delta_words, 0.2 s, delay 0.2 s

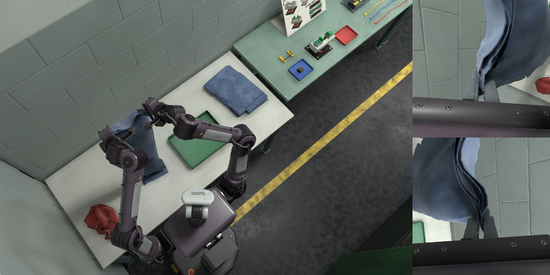R -251 1275 611, -70 61 36, -41 -77 49, 7. L -378 1280 509, -39 70 60, 44 72 -54, 7. Base. Camera 2206, 1 93 36, 100 -1 0

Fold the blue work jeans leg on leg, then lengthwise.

R up 1 close 1 L up 1 tipaway 0 close 2 B500500500
